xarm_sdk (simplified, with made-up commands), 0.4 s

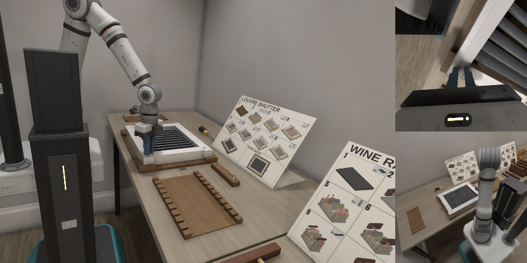R -175 -289 67, 0 0 -100, 57 -82 0, 15. Base. Camera -984 -59 445, 83 -45 -32, -45 -89 9
arm.set_servo_cartesian([-175.4, -289.1, 66.7, 179.9, 0.2, 34.6])
arm.set_gripper_position(112)
base.move(0.0, 0.0, 0.0)

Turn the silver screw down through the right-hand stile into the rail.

arm.set_servo_cartesian([-176.1, -289.2, 66.2, 179.9, 0.2, 34.5])
arm.set_gripper_position(0)
base.move(0.1, 0.0, 0.0)
